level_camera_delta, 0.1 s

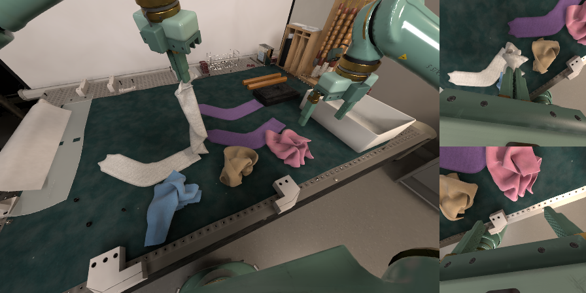R 288 264 330, 0 100 0, 97 0 23, 110. L -88 161 359, 8 98 20, 87 3 -49, 3. Base. Camera 1290, 0 76 65, 100 0 0

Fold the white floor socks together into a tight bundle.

R500500500 L483518493497499501497
